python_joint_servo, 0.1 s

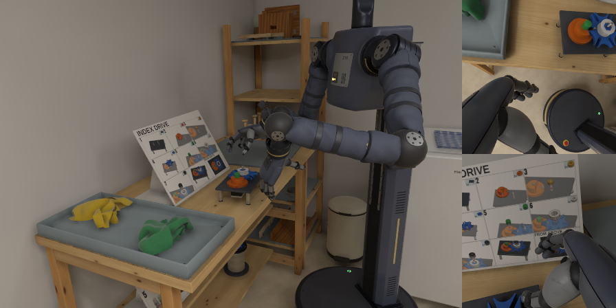R joints 6 21 -43 123 -29 -85 117, 490 -114 988, 60 37 -71, 53 -85 1, 63, tips 15 10 124, 24 87 125, 6 88 125, -10 40 66, -22 39 59. L joints 25 45 -20 96 78 -101 25, 425 264 999, -68 -35 -64, -73 27 63, 96, tips 15 12 123, 21 -106 124, 4 -106 125, -13 -107 122, -28 -104 102. Torso joints 826. Base. Camera 749 1161 1375, -17 -94 -30, -98 19 -5
right.servo_j([0.109, 0.359, -0.744, 2.146, -0.501, -1.476, 2.044])
right.gripper.move(0.063)
right.move_thumb(0.015, 0.010, 0.124)
right.move_index(0.024, 0.087, 0.125)
right.move_middle(0.006, 0.088, 0.125)
right.move_ring(-0.010, 0.040, 0.066)
right.move_little(-0.022, 0.039, 0.059)
left.servo_j([0.438, 0.790, -0.342, 1.669, 1.359, -1.755, 0.442])
left.gripper.move(0.096)
left.move_thumb(0.015, 0.012, 0.123)
left.move_index(0.021, -0.106, 0.124)
left.move_middle(0.004, -0.106, 0.125)
left.move_ring(-0.013, -0.107, 0.122)
left.move_little(-0.028, -0.104, 0.102)
torso.move(0.826)
base.move(0.000, 0.000, 0.000)

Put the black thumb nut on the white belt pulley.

right.servo_j([0.045, 0.442, -0.656, 2.185, -0.486, -1.465, 2.105])
right.gripper.move(0.047)
right.move_thumb(0.015, 0.014, 0.124)
right.move_index(0.024, 0.075, 0.125)
right.move_middle(0.006, 0.076, 0.125)
right.move_ring(-0.010, 0.040, 0.065)
right.move_little(-0.021, 0.039, 0.059)
left.servo_j([0.437, 0.789, -0.342, 1.670, 1.358, -1.754, 0.442])
